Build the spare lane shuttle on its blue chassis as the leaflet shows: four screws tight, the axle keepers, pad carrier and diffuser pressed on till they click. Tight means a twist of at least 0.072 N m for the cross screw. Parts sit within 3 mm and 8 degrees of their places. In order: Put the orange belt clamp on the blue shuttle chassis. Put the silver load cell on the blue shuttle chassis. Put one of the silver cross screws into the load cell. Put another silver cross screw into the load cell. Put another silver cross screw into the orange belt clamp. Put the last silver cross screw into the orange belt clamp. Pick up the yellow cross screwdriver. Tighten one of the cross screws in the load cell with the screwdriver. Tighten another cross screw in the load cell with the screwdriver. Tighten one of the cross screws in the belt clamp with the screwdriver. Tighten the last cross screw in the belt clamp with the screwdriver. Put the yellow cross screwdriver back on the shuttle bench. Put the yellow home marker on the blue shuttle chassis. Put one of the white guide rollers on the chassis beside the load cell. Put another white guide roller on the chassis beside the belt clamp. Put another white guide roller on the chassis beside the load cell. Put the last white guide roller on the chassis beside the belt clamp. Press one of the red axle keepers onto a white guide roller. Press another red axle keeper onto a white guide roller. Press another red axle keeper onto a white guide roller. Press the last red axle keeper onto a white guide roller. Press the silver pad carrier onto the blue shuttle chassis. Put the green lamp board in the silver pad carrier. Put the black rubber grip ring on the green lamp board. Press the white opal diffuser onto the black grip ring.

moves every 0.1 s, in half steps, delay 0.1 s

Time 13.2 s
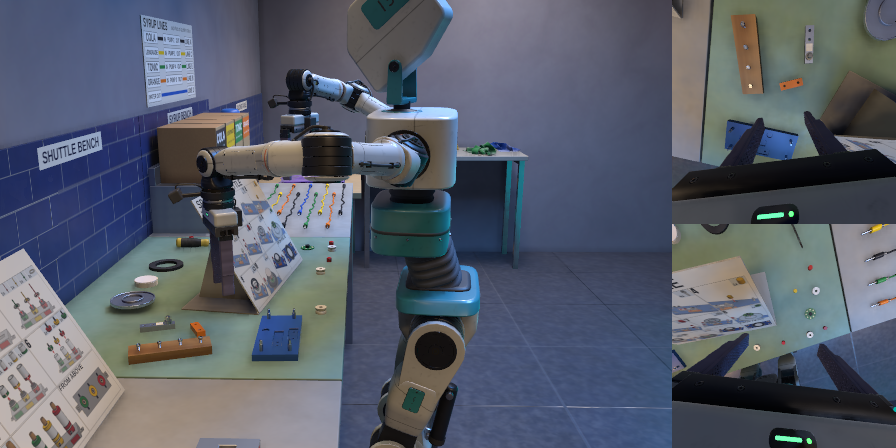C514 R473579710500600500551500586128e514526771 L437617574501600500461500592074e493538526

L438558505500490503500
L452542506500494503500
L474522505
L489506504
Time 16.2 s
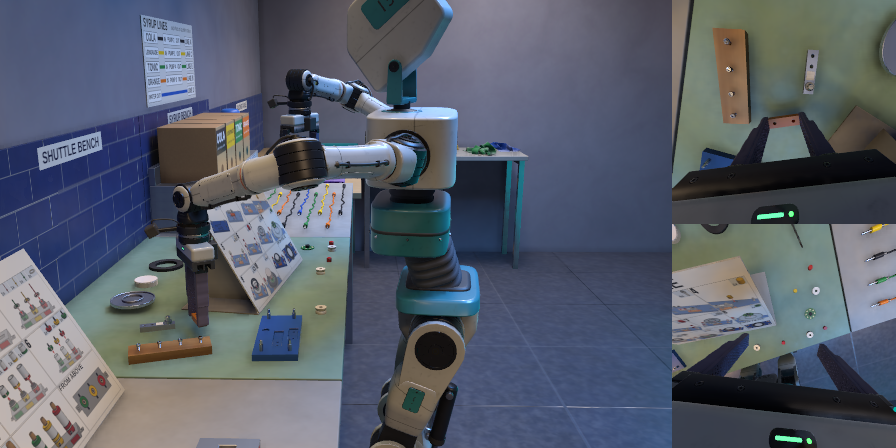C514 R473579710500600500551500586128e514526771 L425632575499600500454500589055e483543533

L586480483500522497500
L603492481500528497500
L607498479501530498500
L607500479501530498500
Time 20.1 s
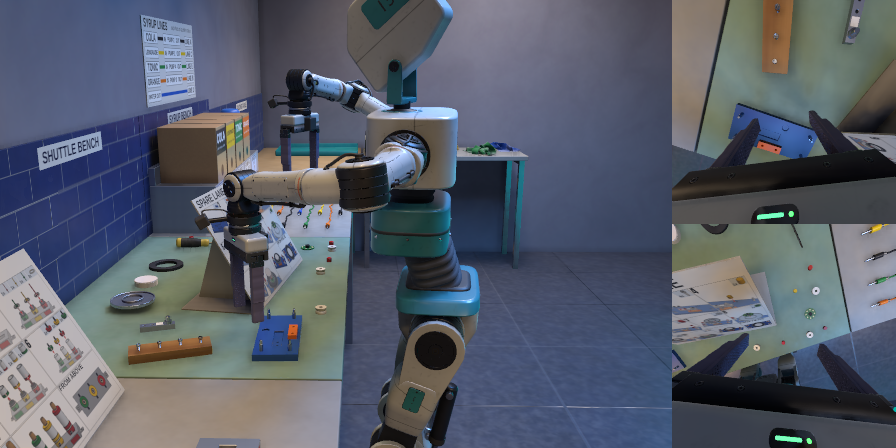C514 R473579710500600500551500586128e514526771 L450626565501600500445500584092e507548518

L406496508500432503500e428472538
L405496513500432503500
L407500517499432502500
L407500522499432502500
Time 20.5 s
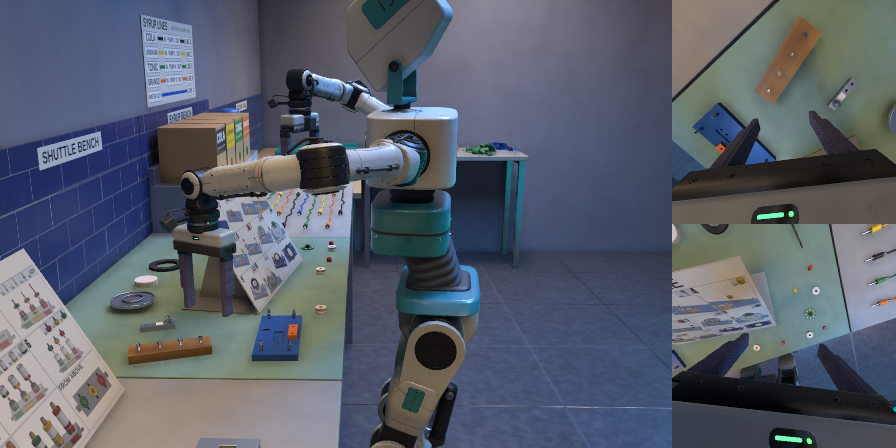C514 R473579710500600500551500586128e514526771 L429624567501600500411500545092e491543527

L409504526500432503500
L415512533500432503500
L424522537499438502500
L442528536499458502500
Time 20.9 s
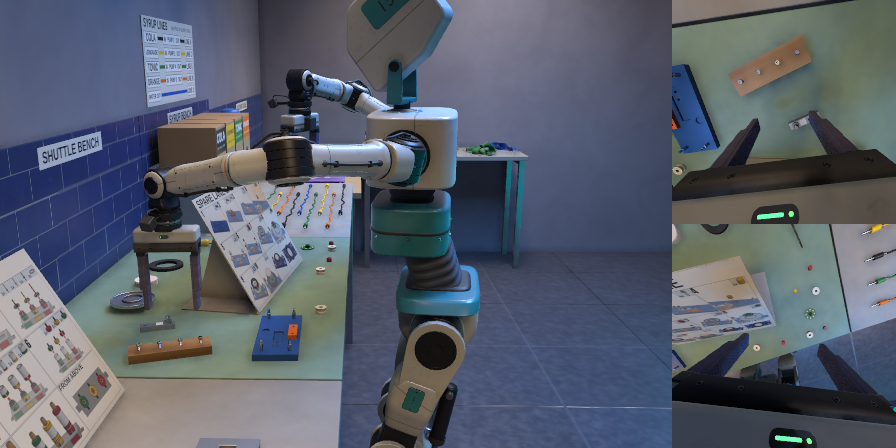C514 R473579710500600500551500586128e514526771 L409626573501600500400501495092e475542541

L463528529500478503500
L482516517500492503500
hold
L500500500
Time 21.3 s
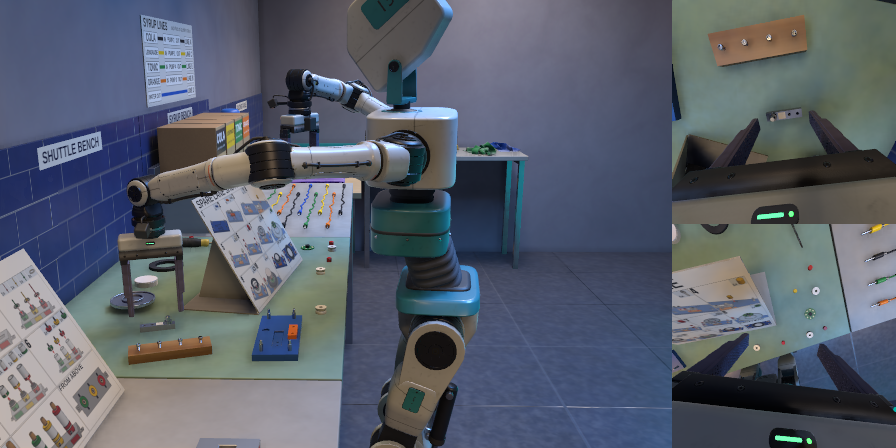C514 R473579710500600500551500586128e514526771 L400631579500600500404501473092e467545551

hold
L501502498
L500508497
L501516496500498500500
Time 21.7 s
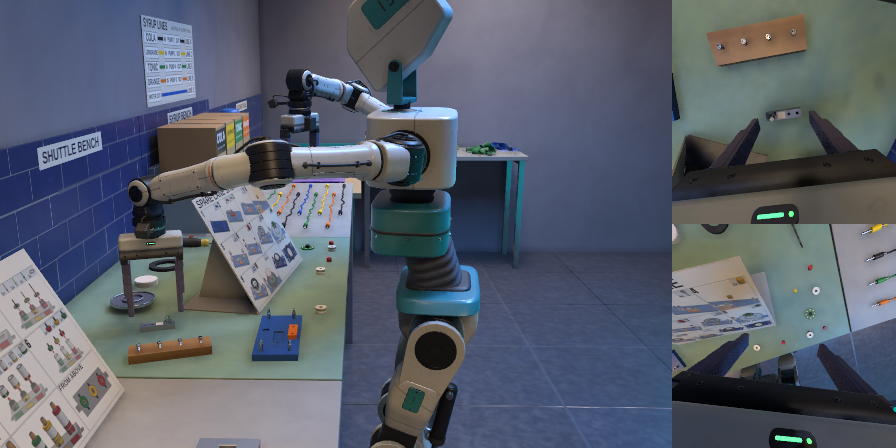C514 R473579710500600500551500586128e514526771 L400631579500600500404500474092e467545551

L501520498e498502503
L501524498
L500524500
L500524500500500500460
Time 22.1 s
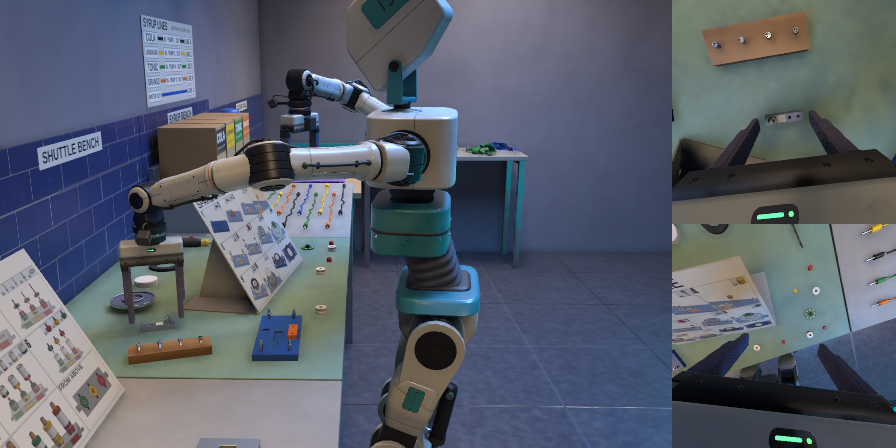C514 R473579710500600500551500586128e514526771 L400635579500600500404500473092e467546551

L500516500500500500460
L500510500500500500460
hold
L500500500500500500460
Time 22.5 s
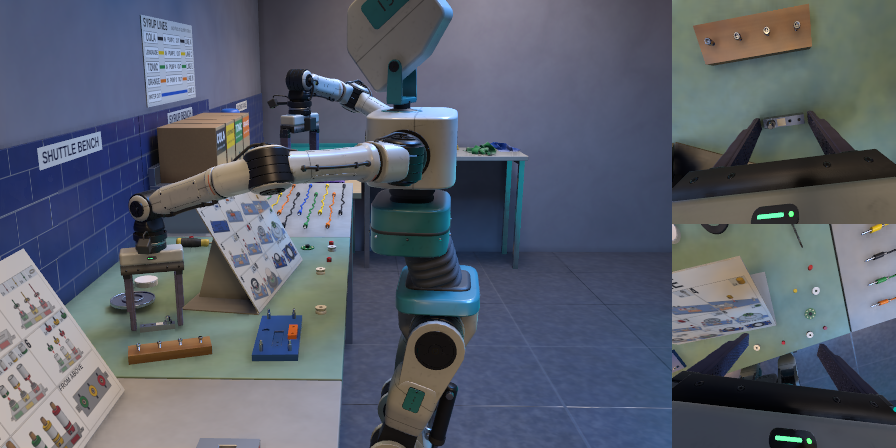C514 R473579710500600500551500586128e514526771 L400639579500600500404500473075e467548552

L500500500500500500490
L500500500500500500490
L500500500500500500490
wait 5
L501476498
L507452498500498500500
L532438491500482500500
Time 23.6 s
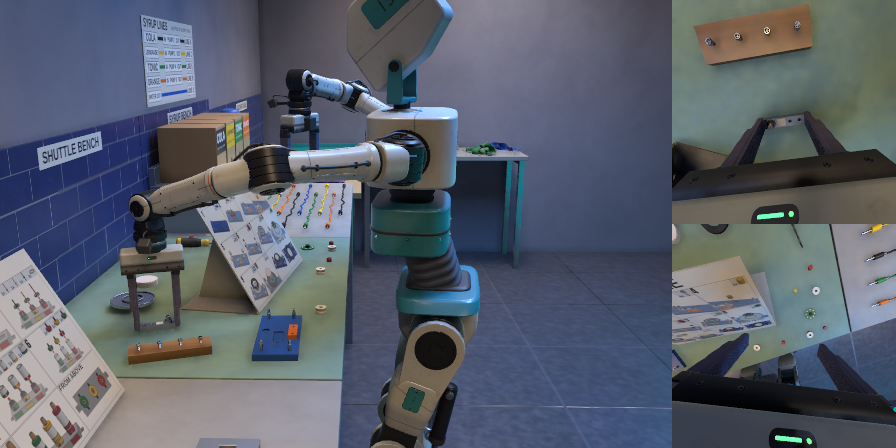C514 R473579710500600500551500586128e514526771 L400637579500600500404500473073e467547551

L561442483500464500500
L585464474500452500500
L599488470501446498500
L601498469500442497500e574496433
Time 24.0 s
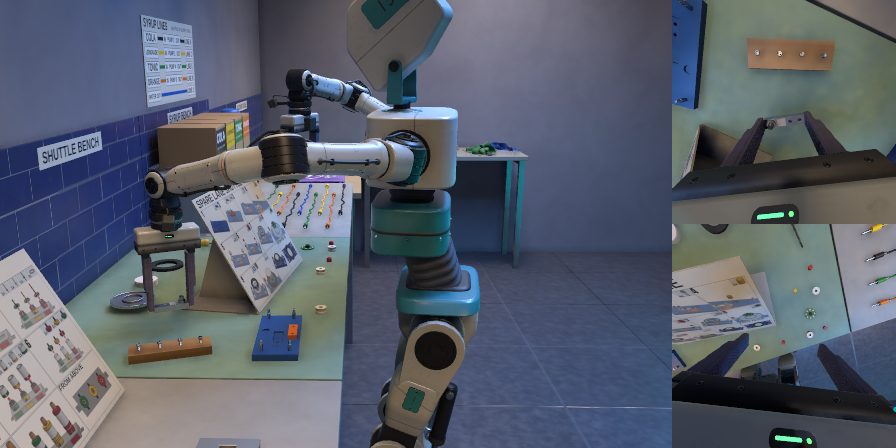C514 R473579710500600500551500586128e514526771 L412626575499600500413499451073e477541539

L603500468501442496500e577506438
L604500469500442497500e582518442
L604502469501442498500e587522448
L604502469501442498500e594532453
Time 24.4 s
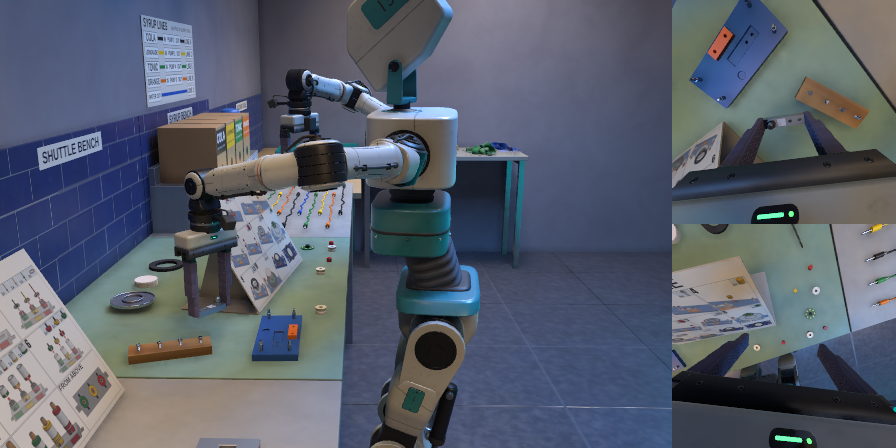C514 R473579710500600500551500586128e514526771 L434625569499600500442499419073e494543525

L601500469500442497500
L600502468500442497500
L596506470500446497500
L575518477500462497500
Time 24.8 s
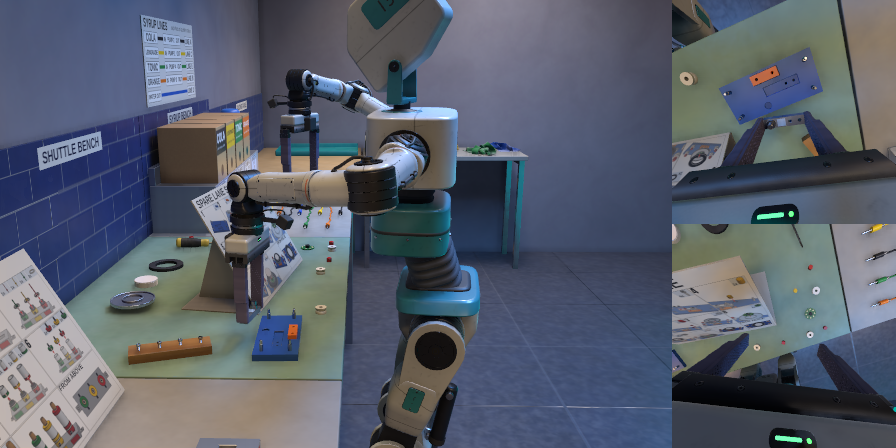C514 R473579710500600500551500586128e514526771 L456626562499600500482500402073e516552516

L549526485500480497500
L523520493
hold
hold
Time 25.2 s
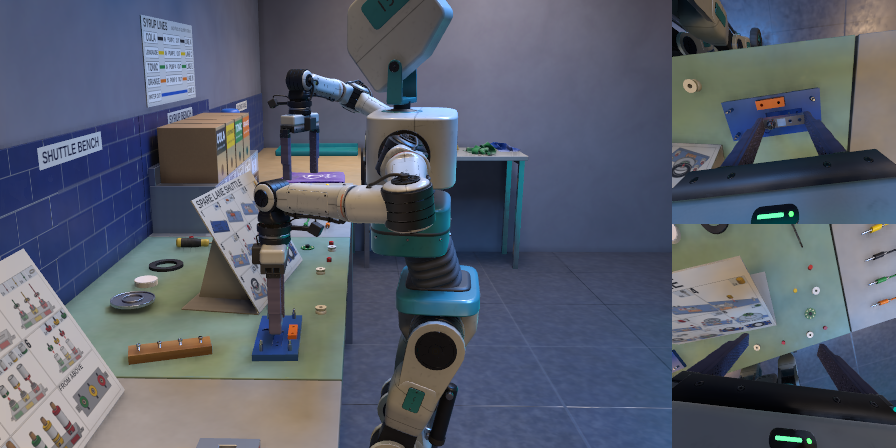C514 R473579710500600500551500586128e514526771 L468630558500600500500500400073e529557514

hold
L498508499500498500500
L498518499
L500522500
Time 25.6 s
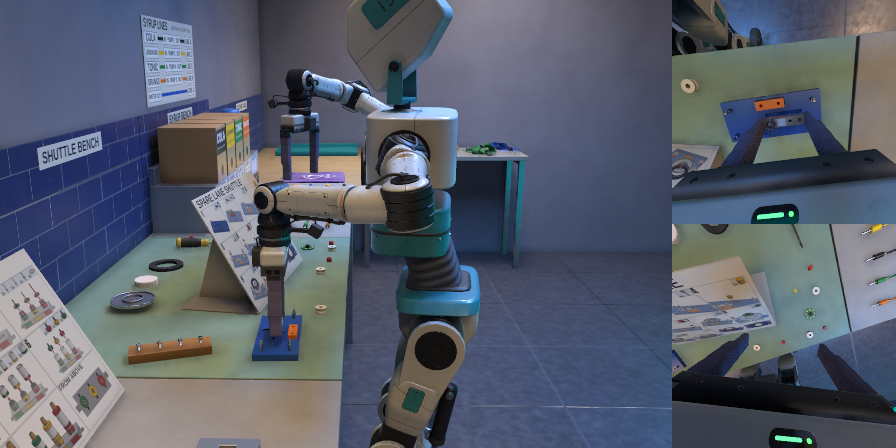C514 R473579710500600500551500586128e514526771 L468631558500600500501500400073e529557514

L499522502
L500520500
L500518500
L500510500
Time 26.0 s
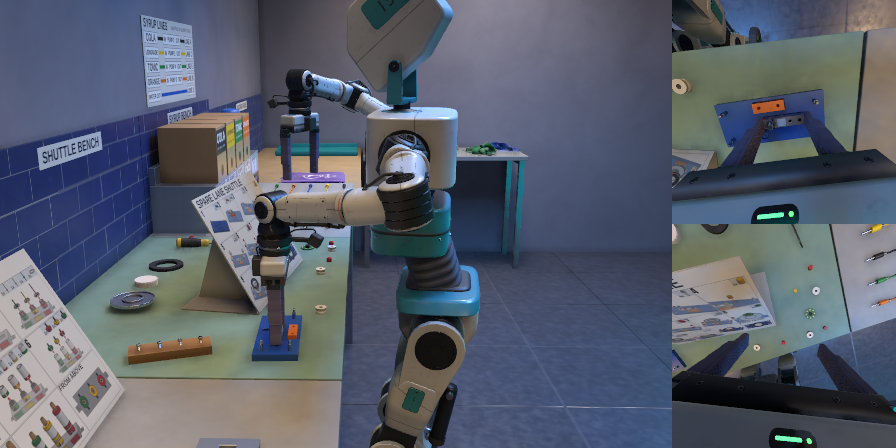C514 R473579710500600500551500586128e514526771 L468636558500600500501500400073e528556514

hold
hold
L498502499500500500510
L498502499500500500509
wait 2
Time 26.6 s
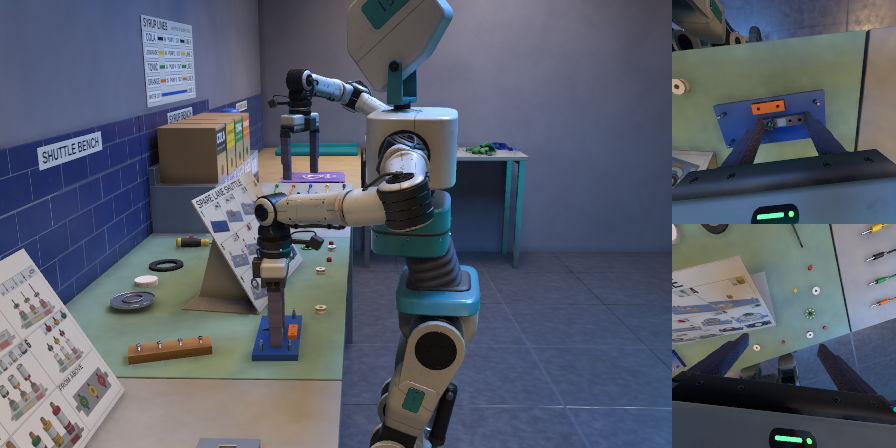C514 R474579710500600500551500586128e514526771 L468636558500600500501500400073e527556514

L500502500
hold
L502488501
L500466500
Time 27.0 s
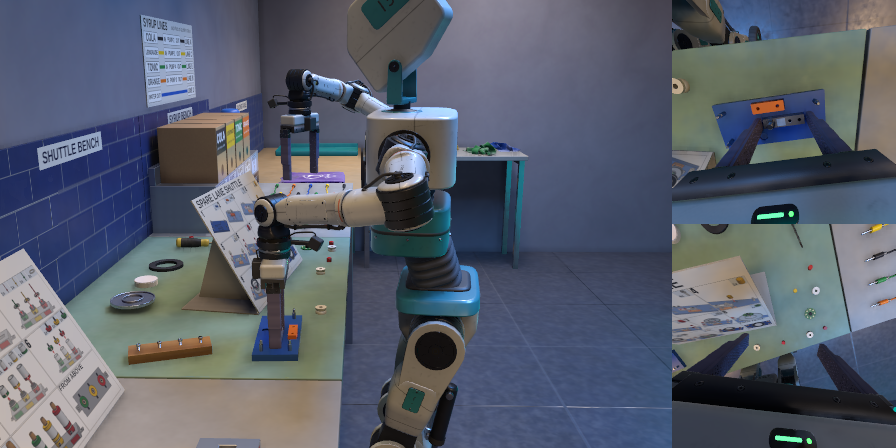C514 R473579710500600500551500586128e514526771 L468637558500600500501500400082e527556514

L491454498500496500500
L480460497500486500500
L464474495500468500460
L453486492498446499460
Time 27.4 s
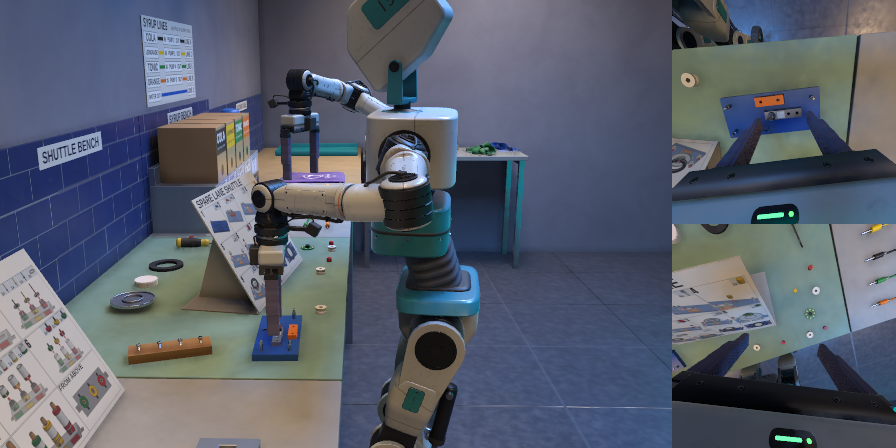C514 R474579710500600500551500586128e514526771 L466629558500600500506500400082e527556514

L447494490498430499460
L446498492500426500500
L446500492502426501460
L446500492499426502473
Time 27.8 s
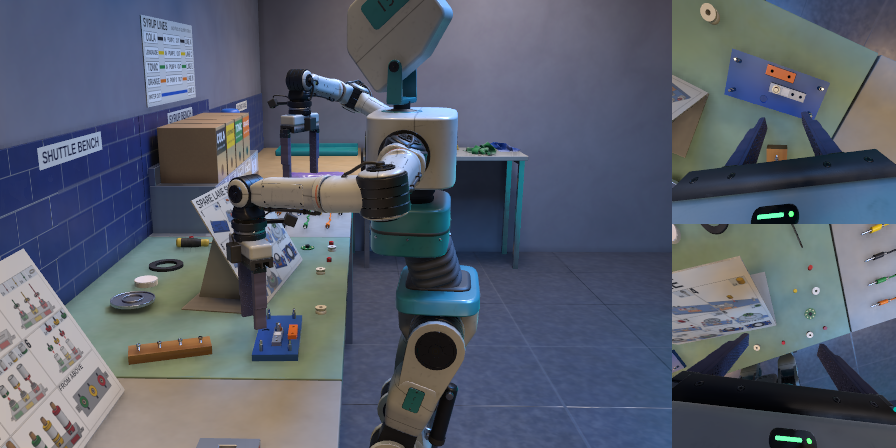C514 R473579710500600500551500586128e514526771 L455627556501600500551499414054e517552516

L444500490499426502500
L444500490499426502500
L447500490500426500500
L447500490499426502500e458484518
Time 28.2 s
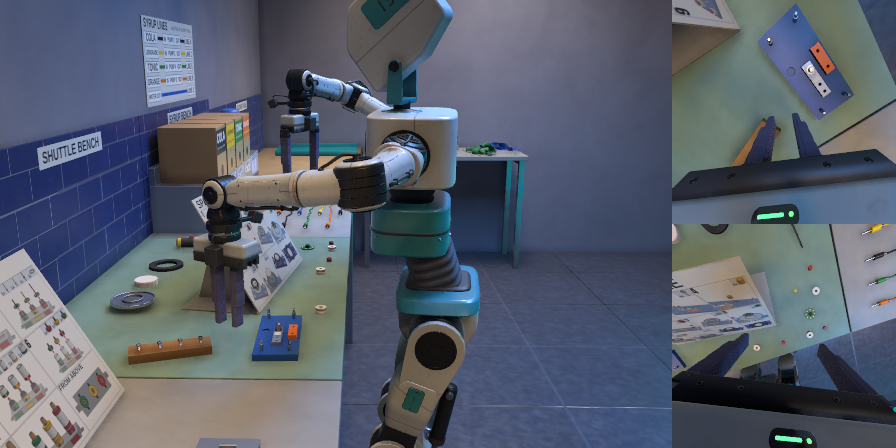C514 R473579710500600500551500586128e514526771 L443627554501600500589499455027e508549518

L446500492499428502500e461480518
L447500490499430502500
L462500494500448500500
L482500497500476500500
